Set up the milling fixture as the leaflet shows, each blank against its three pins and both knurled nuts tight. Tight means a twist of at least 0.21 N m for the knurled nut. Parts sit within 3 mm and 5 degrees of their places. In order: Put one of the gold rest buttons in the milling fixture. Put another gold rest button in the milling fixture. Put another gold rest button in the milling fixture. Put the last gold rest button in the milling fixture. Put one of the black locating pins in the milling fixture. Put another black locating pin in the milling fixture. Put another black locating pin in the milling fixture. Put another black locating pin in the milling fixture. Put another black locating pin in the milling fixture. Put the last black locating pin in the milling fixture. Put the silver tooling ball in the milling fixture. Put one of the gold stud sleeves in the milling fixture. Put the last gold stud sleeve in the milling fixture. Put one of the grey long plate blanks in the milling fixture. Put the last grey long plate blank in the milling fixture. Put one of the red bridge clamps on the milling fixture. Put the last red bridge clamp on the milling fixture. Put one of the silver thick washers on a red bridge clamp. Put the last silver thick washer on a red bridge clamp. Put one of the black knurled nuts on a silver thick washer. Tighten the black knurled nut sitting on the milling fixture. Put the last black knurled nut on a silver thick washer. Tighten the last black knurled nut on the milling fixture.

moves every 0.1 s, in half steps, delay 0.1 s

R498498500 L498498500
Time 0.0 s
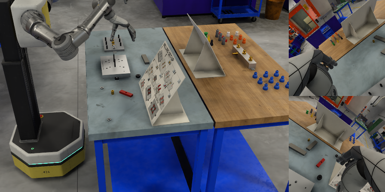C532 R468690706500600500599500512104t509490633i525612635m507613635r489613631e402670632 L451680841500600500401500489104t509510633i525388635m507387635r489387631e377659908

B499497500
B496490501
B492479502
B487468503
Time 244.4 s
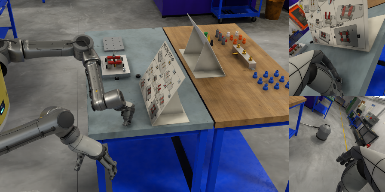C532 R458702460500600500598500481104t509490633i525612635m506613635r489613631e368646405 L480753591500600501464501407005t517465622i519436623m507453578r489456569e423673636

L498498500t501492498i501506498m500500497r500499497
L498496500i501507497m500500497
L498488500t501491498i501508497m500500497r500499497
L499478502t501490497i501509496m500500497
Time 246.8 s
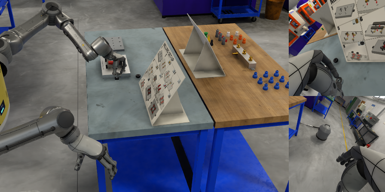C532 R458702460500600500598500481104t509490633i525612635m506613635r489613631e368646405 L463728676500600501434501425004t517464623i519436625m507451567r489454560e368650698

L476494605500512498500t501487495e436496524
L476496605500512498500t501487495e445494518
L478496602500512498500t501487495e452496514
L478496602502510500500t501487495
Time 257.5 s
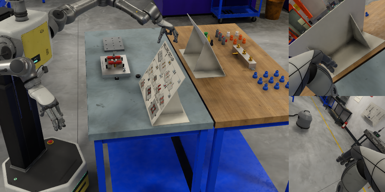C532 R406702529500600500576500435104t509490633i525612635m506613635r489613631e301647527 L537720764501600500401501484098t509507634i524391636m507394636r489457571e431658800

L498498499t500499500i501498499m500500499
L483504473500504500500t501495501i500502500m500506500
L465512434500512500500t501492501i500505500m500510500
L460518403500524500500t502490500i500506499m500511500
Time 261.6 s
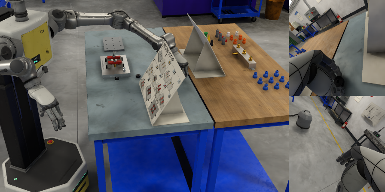C532 R406702529500600500576500435104t509490633i525612635m506613635r489613631e301646527 L552751702503600498424504565024t515472634i526432635m507431635r489457572e458683765

Lt500493499i499502500m500502499r500500498
Lt501487497i499504499m500504498r500500497
Lt501485496i500506498m499506497r500500497
Lt501487497r500500497
Lt501486497i499508498m500507498r500500497
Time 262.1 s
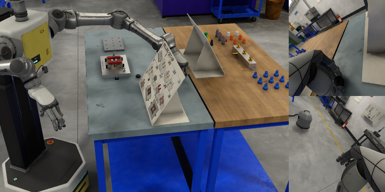C532 R406702529500600500576500435104t509490633i525612635m506613635r489613631e301646527 L552751702503600498424503565022t515469634i526431635m506431635r489457568e458683765

Lt501486497r500500497
Lt501486496r500500497
Lt501486496r500499497
L499490502t501486496r500499497
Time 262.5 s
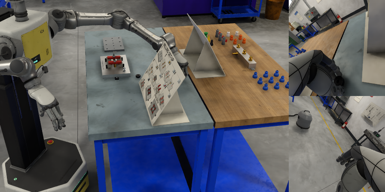C532 R406702529500600500576500435104t509490633i525612635m506613635r489613631e301646527 L552751702503600498424504565021t515469634i526432636m507431635r489456565e458683765

L497482503t501486496r500499497
L495474514t501486496r500499498
L492470527t501486496r500499498
L487466547t501486496r500499499
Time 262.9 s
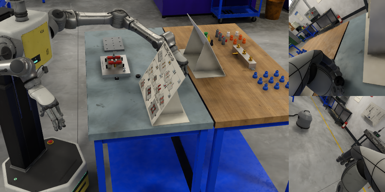C532 R406702529500600500576500435104t509490633i525612635m506613635r489613631e301646527 L552747704503600498424504565021t515469634i526432636m507431635r489455561e457681768

L480464561t501486496r500499499
L486440543t501486496e485460530
L496408501t501486496
L506382468t501486496
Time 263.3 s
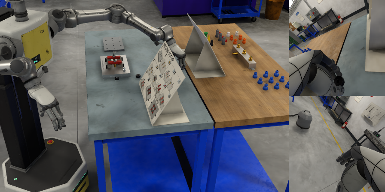C532 R406702529500600500576500435104t509490633i525612635m506613635r489613631e301646527 L549737713503600497424504565021t515469634i526432636m507431635r489454560e454673774

L510376456t501486496
L510382458t501486496
L508398465t501486496
L503432479t501486496
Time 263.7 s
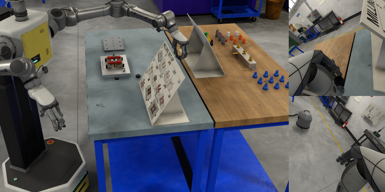C532 R406702529500600500576500435104t509490633i525612635m506613635r489613631e301646527 L552713704503600498424504565021t515469634i526432636m507431635r489454560e457664769

L500470492t501486496
Lt501487496
Lt501487496
Lt501486496
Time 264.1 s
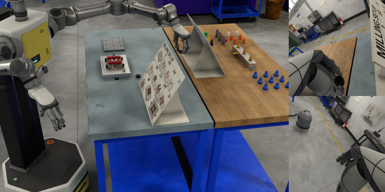C532 R406702529500600500576500435104t509490633i525612635m506613635r489613631e301646527 L552707702503600498424503565021t515469634i526432636m507431635r489454560e458663767

Lt501486497
Lt501486497
Lt501486497
L497498503t501486496
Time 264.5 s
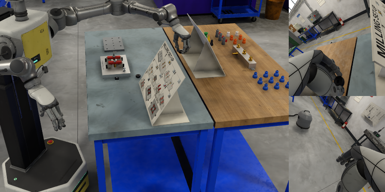C532 R406702529500600500576500435104t509490633i525612635m506613635r489613631e301646527 L552707702503600498424503565021t515469634i526432636m507431635r489454560e458663767

Lt501486496
Lt501486496
Lt501486496
Lt501486496 B499500502
Lt501486496 B492500512
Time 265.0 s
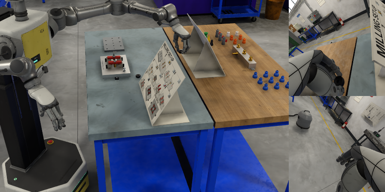C532 R407702529500600500576500435104t509490633i525612635m506613635r489613631e301646527 L552707703503600498424503565021t515469634i526432636m507431635r489454560e457663768

Lt501486496 B480500528
Lt501486496 B468500545
Lt501486496m499507497 B459500558
Lt501486496 B454499566
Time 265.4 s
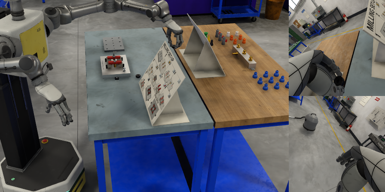C532 R413702543500600500583500444104t509490633i525612635m506613635r489613631e308644529 L536707733503600498417503556021t515469634i526432636m507431635r489454560e434662787

Lt501486496 B452498568
Lt501486497 B455498565
Lt501486497 B461499556
Lt500486497 B471500542
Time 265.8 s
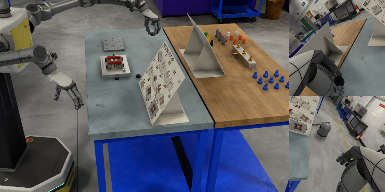C532 R418702567500600500592500460104t509490633i525612635m506613635r489613631e318646533 L504707776503600498408504540021t515470634i526432636m506432635r489454560e395663809

Lt501486496 B483500525
Lt501486496
Lt500486496
Lt500486496
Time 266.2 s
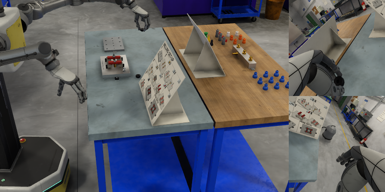C532 R419702572500600500593500465104t509490633i525612635m506613635r489613631e321647534 L497708785503600498407504535021t515469634i526432636m506432635r489454560e386663813

Lt500486496
L491492504t500486496
Lt500486496m500506498
Lt500486496
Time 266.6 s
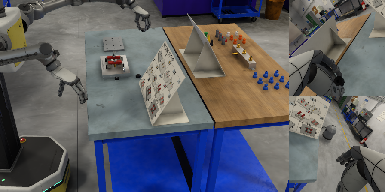C532 R419702572500600500593500465104t509490633i525612635m506613635r489613631e321646534 L496707785503600499407504535021t515469634i526432636m506432635r489454560e385663814

Lt500486496
Lt500486496
Lt500486497
L493498498t500486497
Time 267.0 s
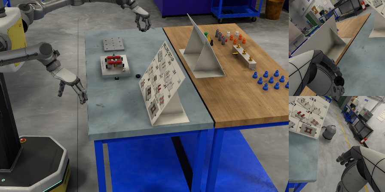C532 R419702572500600500593500464104t509490633i525612635m506613635r489613631e321646534 L497707785503600499407503536021t515469634i526432636m506431635r489454560e385663814

L470502479500494500500t500486496
L443508454500484500500t500486496
L418514434500464500500t500486496e463518534
L404516420500444500500t500486496
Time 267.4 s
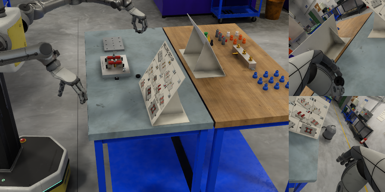C532 R419702572500600500593500464104t509490633i525612635m506613635r489613631e321646534 L487709777503600500403503523021t515469634i526432636m506431635r489454560e379663819

L401522415498428500500t500486496
L402524413498420500500t500486496
L402534413500418502500t500486496
L401538413500418502500t500486496e565524447
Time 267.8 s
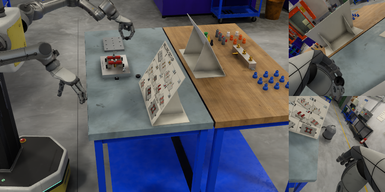C532 R419702572500600500593500464104t509490633i525612635m506613635r489613631e321646534 L466715759504600500405504468021t515469634i526432636m506431635r489454560e380669819

L412542425500434502500t500486496e562522444
L430544441502456501500t499486496
L454548464503476503500t499486497
L477544483t499486497
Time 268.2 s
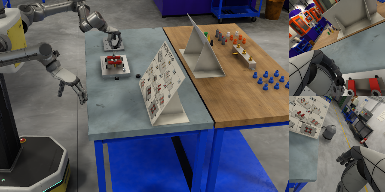C532 R419702572500600500593500464104t509490633i525612635m506613635r489613631e321647534 L451724746505600502422505437021t515469634i526432636m506431635r489454560e389675810

L493532496t499486496
Lt499486496
Lt499486496
Lt499486496
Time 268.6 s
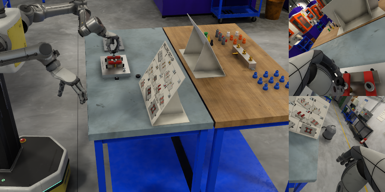C532 R419702572500600500593500464104t509490633i525612635m506613635r489613631e321647534 L451728745503600503423504437021t515469634i526432636m506431635r489454560e390677809

L496498501t499486496
L496502501t499486496
L496506501t499486496
L498508500t499486496
L498508500t499486496
